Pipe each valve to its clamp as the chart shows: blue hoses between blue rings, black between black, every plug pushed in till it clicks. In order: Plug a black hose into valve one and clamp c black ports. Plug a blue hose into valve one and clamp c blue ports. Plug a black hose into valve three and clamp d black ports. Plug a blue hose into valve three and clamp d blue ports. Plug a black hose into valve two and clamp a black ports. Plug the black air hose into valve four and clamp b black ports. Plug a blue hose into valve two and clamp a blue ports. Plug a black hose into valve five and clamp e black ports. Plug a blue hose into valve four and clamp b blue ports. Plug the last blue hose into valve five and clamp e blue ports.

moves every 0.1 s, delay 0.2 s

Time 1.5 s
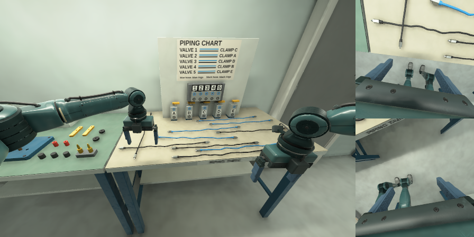C529 R578592310501600500600499501110e621507256 L462592353500600500600500500110e408536301 E500529

hold
R500498500 L500498500
R500492500e500492500 L500492500e500492500
R500484500e500483500 L500484500e500483500
R500478500e500478500 L500477500e500478500
R500474500e500478498 L500473500e500477500
R500475500e500479498 L500476500e500478500
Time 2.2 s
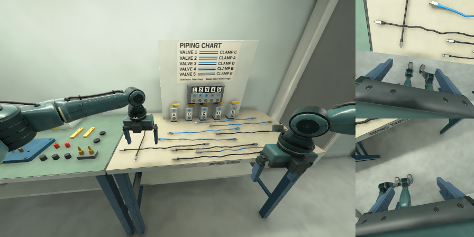C529 R578591310501600500600499501110e621507256 L462592353500600500600500500110e408536301 E500529

R500479500e500480500 L500480500e500480500
R500480500e500480500 L500480500e500480500
R500481500e500480500 L500480500e500480500
R500481500e500480500 L500481500e500480500
R500481500e500480501 L500482500e500481500
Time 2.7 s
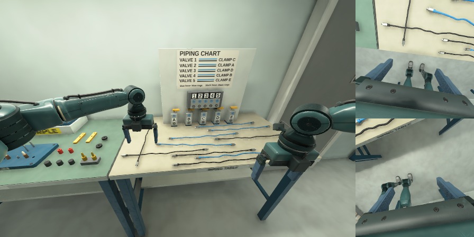C529 R578590310501600500600499501110e621506255 L462590353500600500600500500110e408535301 E500529

R500481500e500480501 L500481500e500481500
R500485500e500481502 L500485500e500482500
R500493500e500488502 L500492500e499488501
hold
R500500500
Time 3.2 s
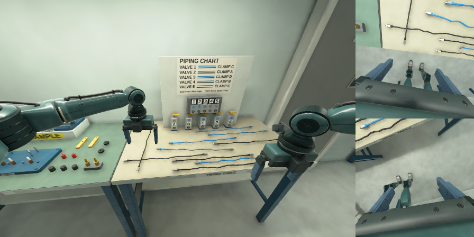C529 R578592310501600500600499501110e621507257 L462592353500600500600500500110e408536301 E500529

hold
hold
hold
hold
R503499501500501500500
R507499501501503499500
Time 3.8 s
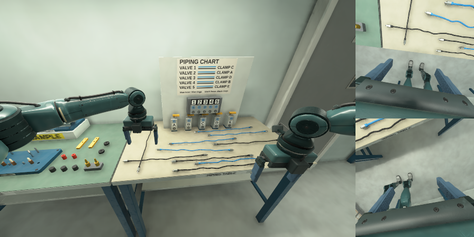C529 R578592310501600500600499501110e621507256 L462592353500600500600500500110e408536301 E500529

R512498501502505499500
R516498502502507499500
R520498503503509498500e505502488
R524498502503511498500e505502486
R527498501503512498500
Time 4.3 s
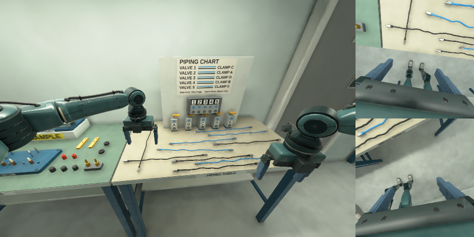C529 R585591311503600503599498490110e623508252 L462592353500600500600500500110e408536301 E500529

R529499500504513498500
R530500500504515498500
R531502498503516499500
R531504497503516499500e509515481
R530507497504516499500e510519481
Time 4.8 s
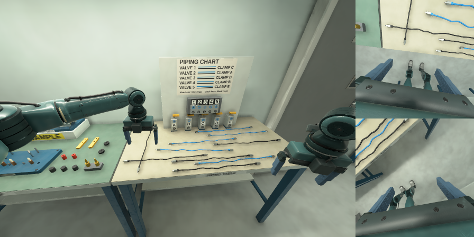C529 R601591310507599508594497465110e628513242 L462592353500600500600500500110e408536301 E500529

R528510496503517500500e509521484
R525513496502517500500e509524486
R522515497502516500500e508525489
R518517498502515501500e507527492
R513520500502514501500e506528496
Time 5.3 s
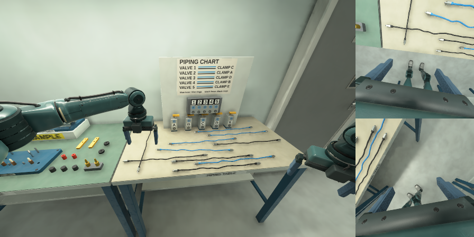C529 R615597309509599511578499438110e633525233 L462592353500600500600500500110e408536301 E500529

R508521503501513501500e506531499
R505521505501511500500e504531505
R501521508501510499500e504529508
R497520511501509499500e501525512
R495517514501507498500e500522516
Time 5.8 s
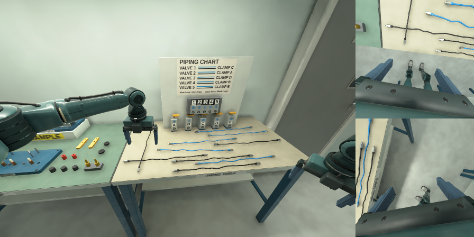C529 R619609311511599511562502422110e635541234 L462592353500600500600500500110e408536301 E500529

R494515515501506497500e499520518
R492512518502505496500e498518521
R492509520502504495500e497514524
R492505521503503494500e496507525
R493501521503503493500e495503525
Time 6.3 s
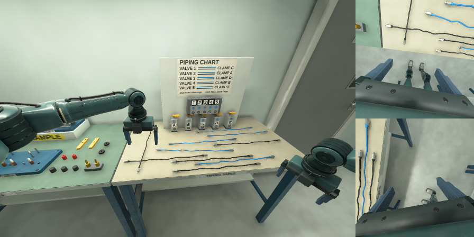C529 R615616320518598513554501416110e634552244 L462593353500600500600500500110e408536301 E500529

R494498521503503492500e495500524
R495496521504502492500e494499523
R497493520505502491500e494496521
R498492519505501491500e494493520
R499490518504501492500e494494518
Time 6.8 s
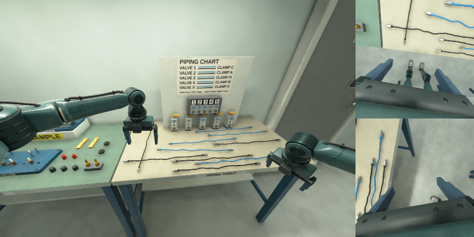C529 R612615331534592518549499413110e632551257 L462592353500600500600500500110e408536301 E500529

R500489516504501493500e495495514
R501489514504501493500e496491512
R501490512504501494500e496493510
R501491510504501494500e497494508
R501493507503501495500e498494506
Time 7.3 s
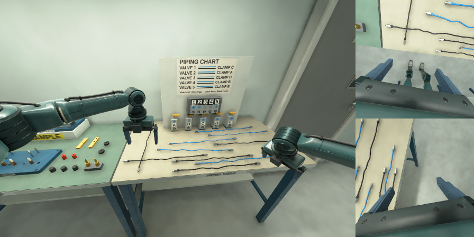C529 R612608340546585524548499412110e629547265 L462592353500600500600500500110e408536301 E500529

R501494505502500497500e498495505
R501497503
hold
R500500500
hold
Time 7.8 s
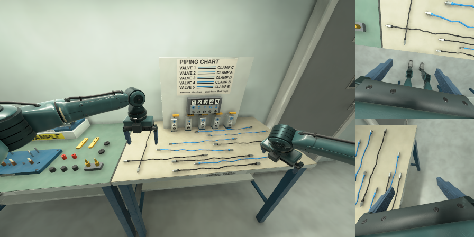C529 R613606342550582527547500412110e628546267 L462592353500600500600500500110e408536301 E500529

hold
R500500500
B503497500
B506493501
B510489502
B513486503
B516483503
B519480503
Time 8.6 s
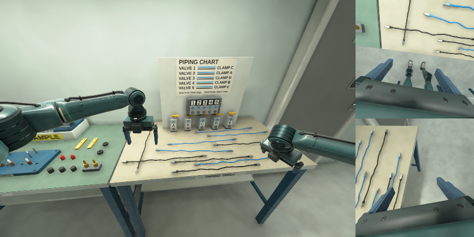C529 R613606342550582527547500412110e629546268 L462592353500600500600500500110e409536302 E500529

B522477504
B525474505
B527471505
B529468505
B531466505
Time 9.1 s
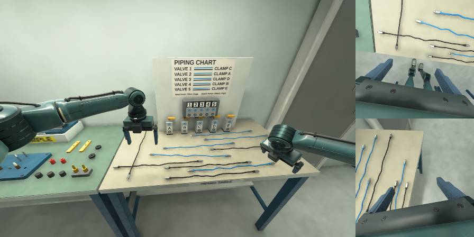C529 R613606342550582527547500412110e629546268 L462592353500600500600500500110e410536302 E500529

B533465506
B534464506
B535463506
B536462507
B536461507
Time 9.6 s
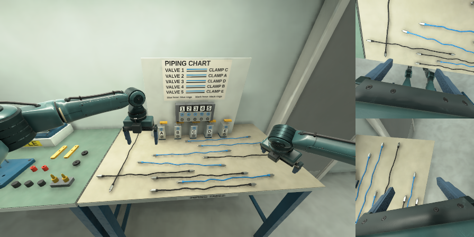C529 R613606342550582527547500412110e630546269 L462592353500600500600500500110e410536302 E500529

B536461507
B536461506
B536462506
B535463506
B533464506
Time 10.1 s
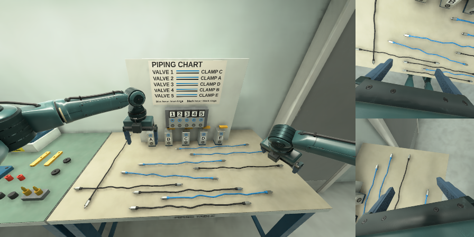C529 R613606342550582527547500412110e630546269 L462592353500600500600500500110e410536303 E500529

B532466506
B530468506
B528470505
B526472504
B523475504
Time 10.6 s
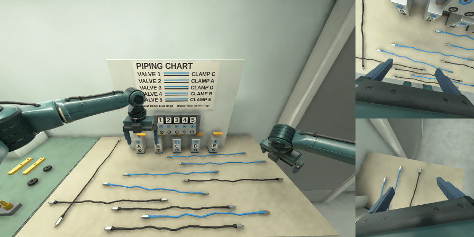C529 R613606342550582527547500412110e629546268 L462592353500600500600500500110e409536302 E500529

B520478504
B518481503
B515485503
B511488502
B508492502
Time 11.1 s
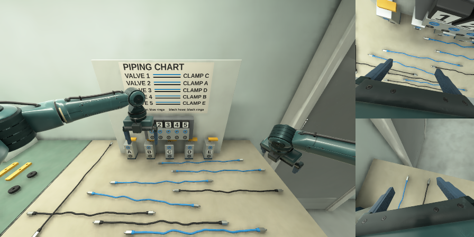C529 R613606342550582527547500412110e628546268 L462592353500600500600500500110e408536301 E500529

B504495501
hold
hold
hold
hold
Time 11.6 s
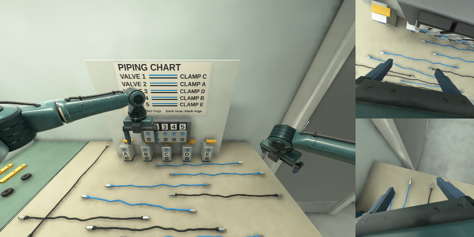C529 R613606342550582527547500412110e628546267 L462592353500600500600500500110e408536301 E500529

hold
E500505
E500524
E500548
E500562
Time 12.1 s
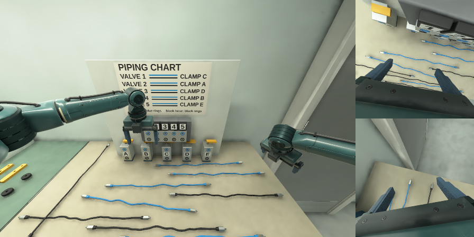C530 R613606342550582527547500412110e628545267 L462592353500600500600500500110e408536301 E500530

E500555
hold
hold
hold
hold
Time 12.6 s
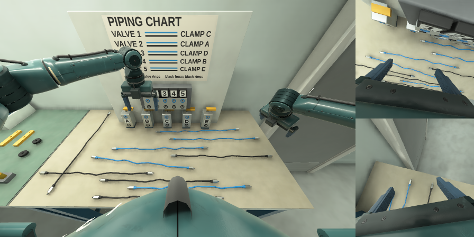C544 R613600344550582527547500412110e628540268 L462587355500600500600500500110e408530303 E500545

hold
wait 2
R501504498500501500500 L506506496501497500500
R502509495500502500500 L512513492503494500500
R503510494500503500500 L515516490504491500500
R503509494500505500495 L515515490506487501495
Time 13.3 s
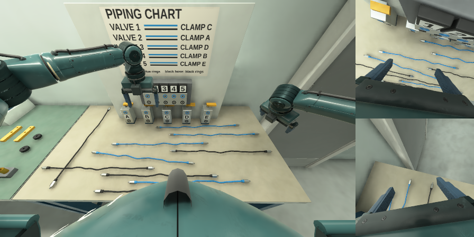C545 R613602343551582526546500411110e628540268 L465589354500600502600500504110e408531303 E500545

R503509494500506500500 L515514489507485501500
R503508494500506500483 L516514489507484501486
R503507494500506500500 L515513490507483502500
R503508494500506500482 L515513490507483502484
R503508493500506500500 L515513490507484502500e514498506
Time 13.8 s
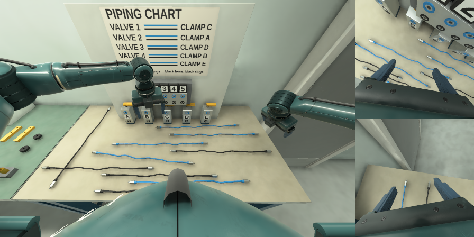C545 R615606340553582521536500407092e628542268 L473597348495599513595500532093e410533304 E500545

R503507493500506500482 L515513489506484503484e517498507
R503507494500506500500 L515512490506483504500
R503508494500506500482 L516513490506483504483
R502508494499506500500 L515513490506483504500
R502507494499506500482 L515513489506484505483
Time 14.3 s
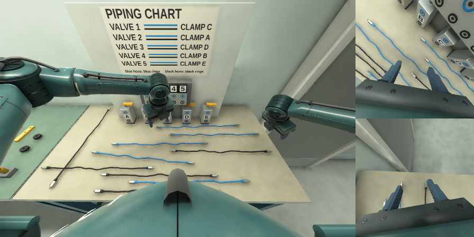C545 R616611336555582515526500403056e628543269 L481603343484596522581500559059e420533308 E500545

R502507494500506500500 L515513490505484505500
R503508494500506500482 L515513490505484505484
R503508494500506500500 L515513489504483506500
R503507494500506500494 L515513489504483506495
R503507494500505500500 L515514490504484506500
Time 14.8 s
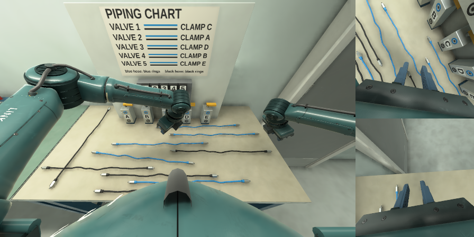C545 R618614333556582509516500401025e627544269 L488610337469592524562500579030e432537311 E500545

R502508494500505500500 L514514491503484506500e535512500
R502510494500506500500 L513515491503484506500e533512498
R502512495500506500500 L513516492503484507500
R502515497500505500500 L511519493502486506500
R502518498500505500500 L508521496501488505500
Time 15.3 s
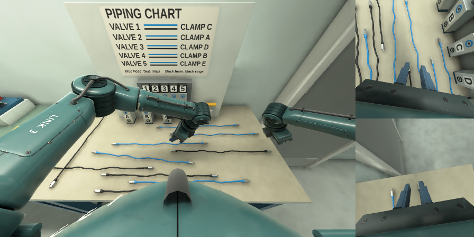C545 R619620330557582503504500400023e627546270 L496619332450585516531500595028e454546311 E500545

R501518500 L504520500501492503500
R500518502500501500500 L502519501501496502500
R500511502 L501512501
R500504500
R500500500500500500500
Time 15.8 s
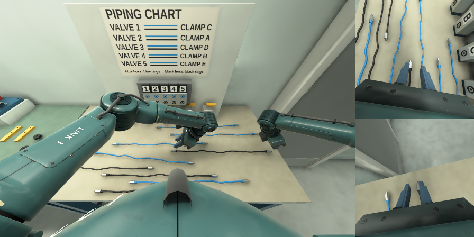C545 R620629330557582500499500400023e625550273 L499628331443582510519500598028e463554308 E500545

hold
R500501500 L499501500
R500506499 L498507499
R499513497e498501503 L496514497
R499517496500499500500 L494518496
R499518497 L494519496
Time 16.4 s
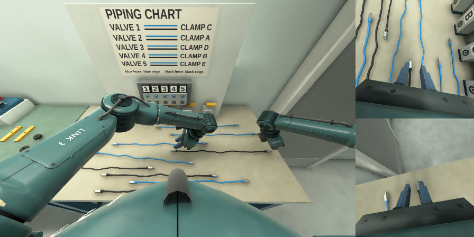C545 R620630330557582500499500400023e624551274 L498630331444582511519500598028e462556308 E500545

R499516498 L496517497
R500512499 L498513498
R500507499 L499507500
hold
hold
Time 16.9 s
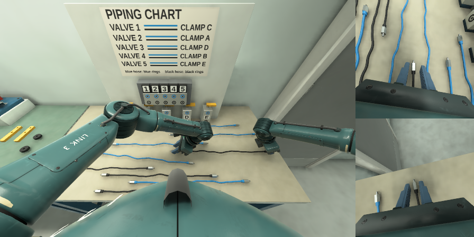C545 R619639328557582500500500400023e623553275 L496639329444582511519500598028e462560307 E500545

hold
R502504500 L500504500
R503508499 L500507500e503501499
R502510499 L500508499
R501509499 L500506500
R501507499 L500504500
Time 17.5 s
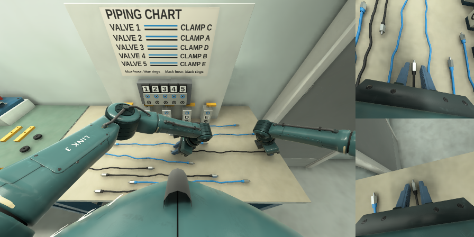C545 R620641328557582500500500400023e623554275 L496641329444582511519500598028e463561307 E500545

hold
hold
R501507499500500501477 L500503501500500500472
hold
hold
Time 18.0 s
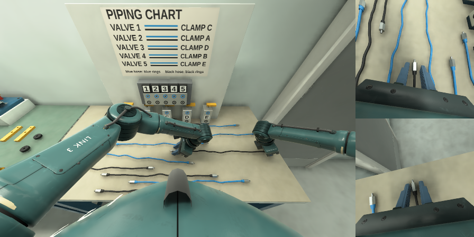C545 R620641328558582500500500400020e623555276 L497642330443582511519500598028e463561307 E500545

R501507504
hold
hold
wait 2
R501501503
R500496503
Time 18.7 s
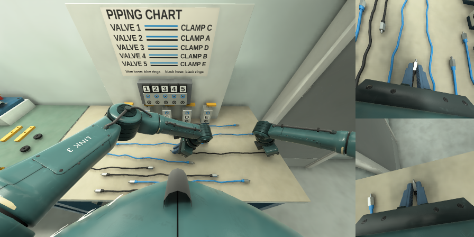C545 R620641328558582499500499400011e623555276 L497642330443582511519500598011e463561307 E500545

R499495502500499500500
R497497501
R497503501
R499507501500500500515
R500508500500500500506
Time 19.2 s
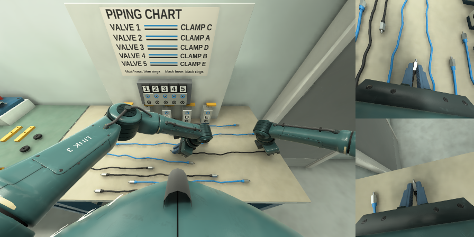C545 R619640328557582500501500400011e623554275 L496641329443582511519500598011e463561307 E500545

R499506500
R497505500
R495504500
R494505500
R494507500
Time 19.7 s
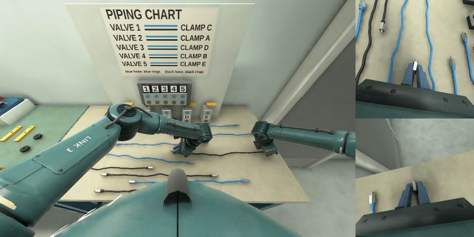C545 R619641328558581500500500400017e622555276 L496642329443582511519500598011e463561307 E500545

hold
R494507500500500502483
hold
hold
hold
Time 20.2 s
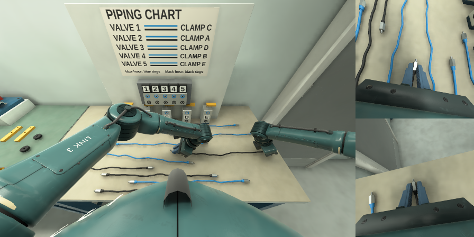C545 R619641328560580500500500400012e622555276 L496642330443582511519500598011e463561307 E500545

hold
hold
R495498502500499503500e502494499 L500494501
R494487502 L501483501
R497472501500499501500 L502470501500501500500
R495463500500497500500 L502463500500503500500
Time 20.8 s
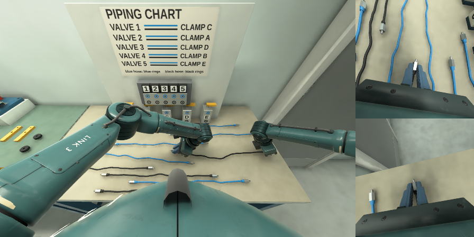C545 R617639328558582500501500400011e623553275 L496638329444582511519500598011e462559307 E500545

R492462501500496500500 L501463501500504500500e492475506
R490466502500495500500 L501466502499505500500e494476505
R490475503500494500500 L500474502499505500500e496482504
R492484503500495500500e502494498 L499483501500504500500
R495492502500497500500e500494501 L499491501
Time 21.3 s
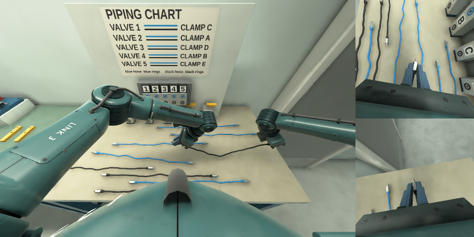C545 R613621329557582505509500400011e626547271 L497620330445582515527500596011e458547311 E500545

hold
hold
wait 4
R499501500
hold
hold
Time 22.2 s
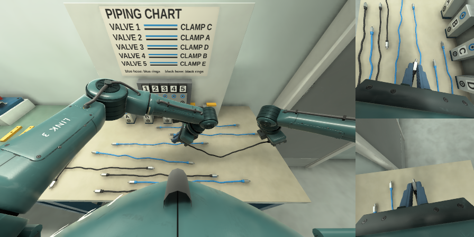C545 R612619329557582507512500401011e626546272 L497618330445582516528500596011e457545311 E500545

hold
R492493502500496500500 L498492502500504500500
R482486505501492500500 L495485504500508500500
R471484509501487500500 L492481507500511500500
R463487512501484500500 L490482509500513500500
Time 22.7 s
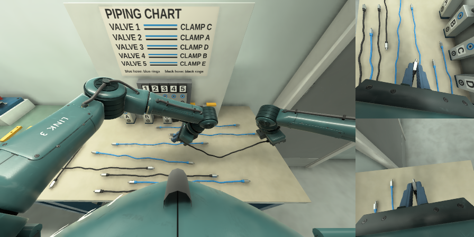C545 R608616330556582511517501401011e625545272 L496615331446582520534500594011e455543311 E500545

R458491514501483500500 L488484511500514500500
R456495514500483500500 L487487511500515500500
R454498514500483501500e482499524 L486489511500515501500
R453500514501482501500e482498523 L485491512500516500500
R454502514501482501500 L484492512500516500500
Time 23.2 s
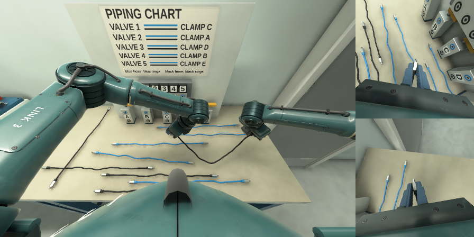C545 R586612337550582528547502412011e619545282 L489607337453582533557500582011e445535312 E500545

R453503513501482501500 L484493513500516500500
R453504513501482501500 L485493513500517500500
R453506513501482501500e477504520 L484493513500517500500
R452507513501482501500e475503520 L483492513500517500500
R452507512501483501500e474503519 L483493513500517500500
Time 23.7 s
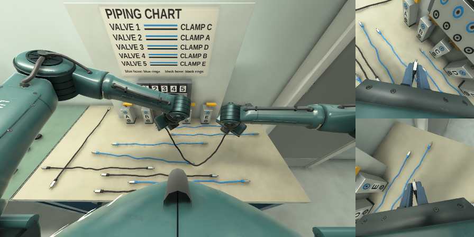C545 R560614345537582544573504432011e607547294 L481603343466582546580500560011e430529310 E500545

R451508511501483502500e474505517 L484493513500517500500
R450509511501482502500e472506516 L484493513500517500500
R449510510500483501500 L484493512500516500500
R449511509500484501500 L485493511500515500500e475492488
R449512507501485502500 L487494510500513500500
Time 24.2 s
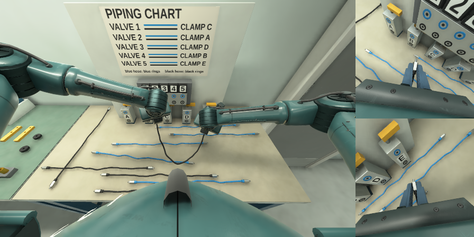C545 R533618351520582554591505459011e592550303 L472599350482582554595500532011e414525305 E500545

R450512506501486502500 L489494508500512500500
R449512506500488501500e464509510 L490495506500510500500
R449512505500489501500e461507509 L491494506500508500500
R450514505500490501500e463511505 L493496506500507500500
R453515506501490502500e465513502 L495497507500507500500
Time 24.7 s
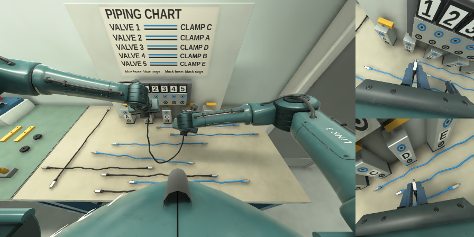C545 R506625354504582557598507482011e573555309 L466596355494582557599500511011e404522299 E500545

R461514510501491502500e468510501 L497500510500506500500
R470513514500492501500 L497502514500505500500
R483510518500494501500 L498505518500504500500
R494507518500496501500 L499506518500503500500
R499504511 L501504511
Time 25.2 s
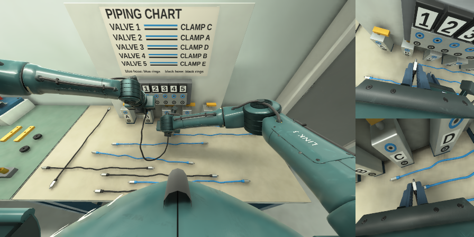C545 R487632359495582557600508497011e559559310 L464596360499582557600500501011e402523298 E500545

hold
hold
hold
R501500501
hold
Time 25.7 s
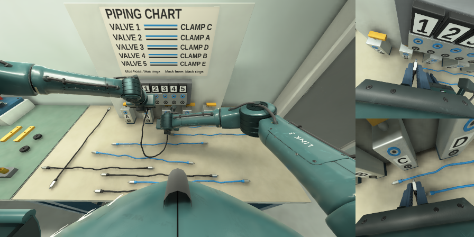C545 R487633363493582557600509499011e557561309 L464597364500582557600500499011e403525299 E500545

R499500504 L499500503
R497500510500499500500 L497502508
R495501514 L497504512e503500502
R495501516500499500500 L496504514
R496501515 L497502513
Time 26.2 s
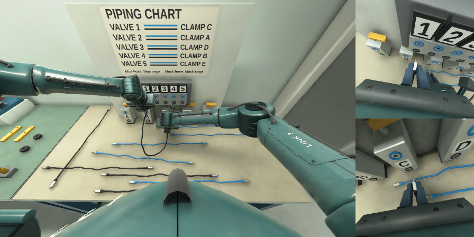C545 R486634367493582557600509500011e555561309 L463598367500582557600500499011e403525299 E500545

R498500512 L499501510
R498500510 L500500509
R500500510 L500500509
R500500510 L500501509
R500500511501500500500 L500501510
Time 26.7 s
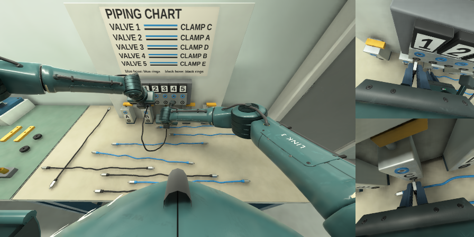C545 R484634374492582557600509501011e551562309 L463599373500582557600500499011e405526301 E500545

R500500511 L500501510
hold
hold
hold
hold
